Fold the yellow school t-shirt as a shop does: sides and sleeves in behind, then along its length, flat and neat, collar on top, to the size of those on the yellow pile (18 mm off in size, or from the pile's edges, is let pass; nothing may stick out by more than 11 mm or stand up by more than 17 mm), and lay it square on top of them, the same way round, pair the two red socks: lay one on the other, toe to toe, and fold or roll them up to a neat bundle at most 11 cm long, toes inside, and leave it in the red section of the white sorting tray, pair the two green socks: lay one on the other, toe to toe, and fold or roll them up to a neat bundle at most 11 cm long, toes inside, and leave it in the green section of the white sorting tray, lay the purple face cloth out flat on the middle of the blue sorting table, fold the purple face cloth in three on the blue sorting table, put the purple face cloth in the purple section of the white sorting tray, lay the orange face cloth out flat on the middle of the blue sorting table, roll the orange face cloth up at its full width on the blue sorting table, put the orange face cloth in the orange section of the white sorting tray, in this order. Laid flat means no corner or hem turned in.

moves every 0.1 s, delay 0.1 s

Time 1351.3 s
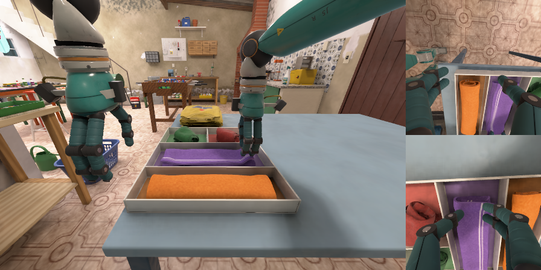C524 R530548338500600498499498400033t500474645i512525647m488524647e575464286 L458536310500600505500495600090t500554646i512447647m488447647e402441274 E500524

R501505499t500499500i500501500m500501500
R501505499
R502505499
R502505499
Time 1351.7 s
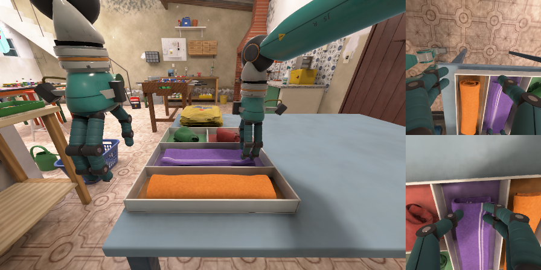C524 R530551338499600498499498400035t500473645i512525647m488525647e576466286 L458536310500600505500495600090t500554646i512447647m488447647e402441274 E500524

R501505500
R501505500
R501505500
R501505500
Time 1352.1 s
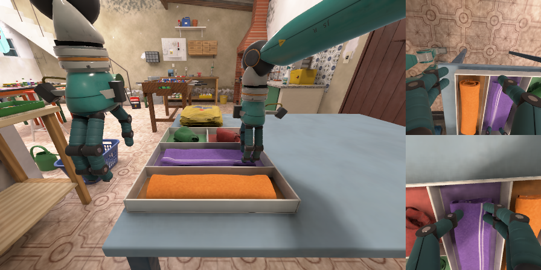C524 R531553338499600498499498400035t500473645i512525647m488525647e576467286 L458536310500600505500495600090t500554646i512447647m488447647e402441274 E500524

R501505500
R501505500
R500500500m500501500
hold
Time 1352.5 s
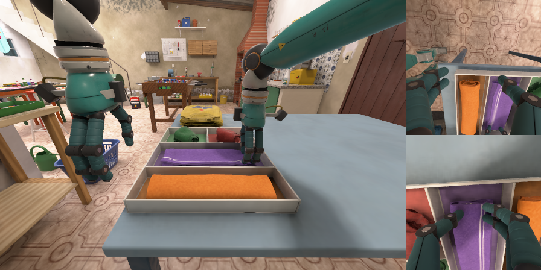C524 R531554338499600498499498400033t500474645i512525646m488524647e576467286 L458536310500600505500495600090t500554646i512447647m488447647e402441274 E500524

R500499500
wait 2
Rm500502500
R500499500 Lt500503500i500497500m500497500
R500493500t500500501i500501500 L500499500
R500485500 L500497500t500502500m500498500
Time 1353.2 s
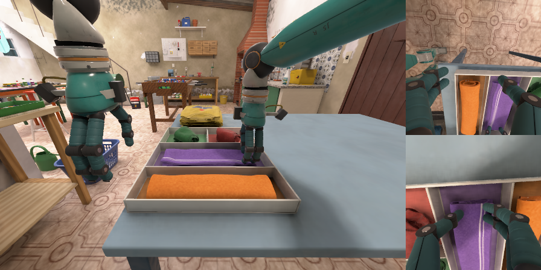C524 R531553338499600498499498400034t500474645i512525647m488525647e576466286 L458536310500600505500495600092t500555646i512446647m488446647e402441274 E500524

R500476500 L500494499
R500472499t500495500i500505500m500504500 L500493498t500504500i500496500m500496500
R502473497501500500500t500487499i500513500m500513500 L499492498t500509500i500491500m500491500
R505475494t500479499i500521500m500520500 L499491498t500508500
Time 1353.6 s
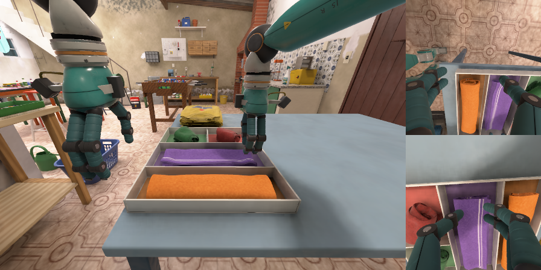C524 R531543338499600498499498400040t500471646i512528647m488528647e579460284 L458534309500600505500495600099t500558646i512443647m488443647e401440273 E500524

R510477488502500499500t500482500i500518500m500518500 L499490497
R514478482502500499500t500489500 L499490495
R516480478502500500500 L499490494
R517484476502500500500t500496500i500504500m500504500 L499491494500501500500t500503500i500497500m500497500
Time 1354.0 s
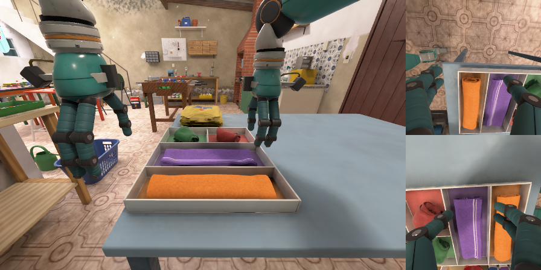C524 R536533332500600501499501400078t500452646i512547647m488547647e588451280 L458529308500600505500495600112t500565646i512436647m488436647e400437270 E500524

R517486476t500488500i500512500m500512500 L499492495t500510500i500490500m500490500
R515488476500499500500t500480500i500520500m500519500 L498493495t500508501
R514489476500499500500t500478500i500518501m500518501 L497494495t500506500
R514491475500500500500t500484499i500514500m500513500 L497495495
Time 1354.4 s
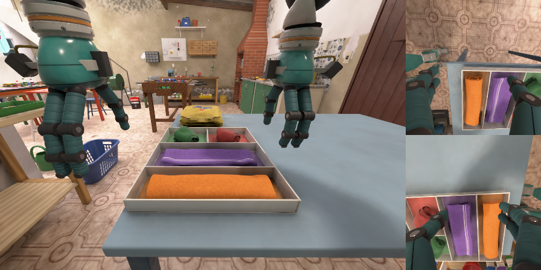C524 R542527323500600504499504400100t500441646i512558647m488558647e597447275 L457526306500600505501495600126t500573646i512427647m488427647e398436269 E500524

R514492475t500493499i500508499m500509499 L498495495
R515493474500500500500e519489482 L499495494
R515494474t500499500 L499495494
R514495474500500500500 L498496495
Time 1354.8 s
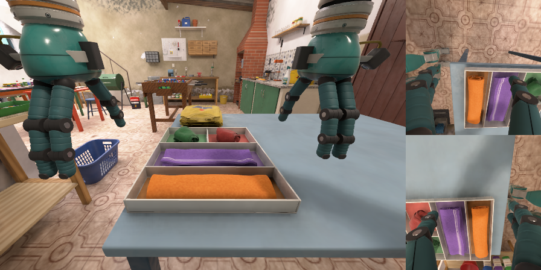C524 R549524310500600505499505400126t500426645i512573647m488573647e608441265 L456524303500600505501495600126t500575646i512426647m488426647e396434267 E500524

R512497477i500501500 L498498495
R509499481500500500500 L498498496
R507500484 L499499497
R505501488 L499499497
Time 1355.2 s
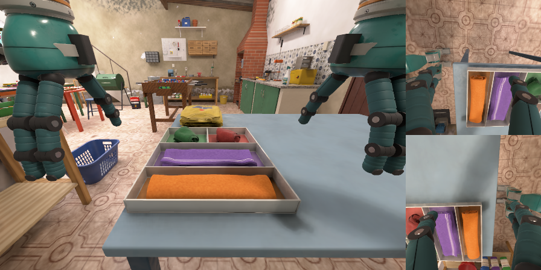C524 R553522301500600505499505400126t500425645i512574646m488574646e614441259 L455523301500600505501495600126t500575646i512426647m488426647e395434265 E500524

hold
hold
R500500500
hold
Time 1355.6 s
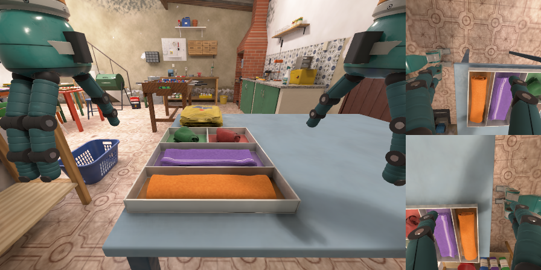C524 R554523299500600505499505400126t500425645i512574647m488574646e614441258 L455522301500600505501495600126t500575646i512426647m488426647e395434265 E500524

hold
hold
hold
hold
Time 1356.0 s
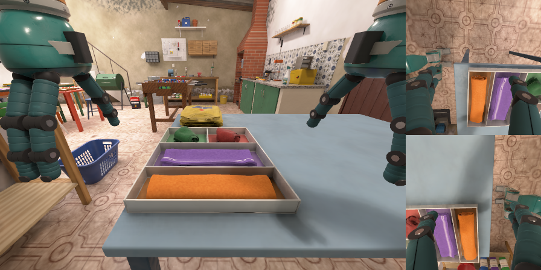C524 R554523299500600505499505400126t500425645i512574647m488574646e614441258 L455522301500600505501495600126t500575646i512426647m488426647e395434265 E500524

hold
hold
hold
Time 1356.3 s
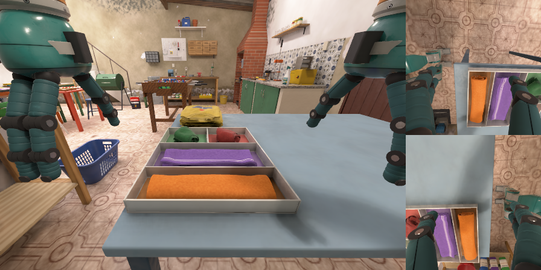C524 R554523299500600505499505400126t500425645i512574647m488574646e614441258 L455522301500600505501495600126t500575646i512426647m488426647e395434265 E500524

hold
hold
hold
hold
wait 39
done
